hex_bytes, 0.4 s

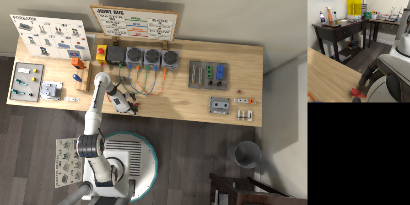R -116 1390 186, 52 85 10, 19 0 -98, 17, tips 24 40 154, 24 94 156, 9 62 105, -14 57 94, -31 55 85. Base. Camera 2205, 0 99 14, 100 0 0

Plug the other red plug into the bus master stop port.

7E7805872800800800E07800800800800800800800800800800800800800800800800800800
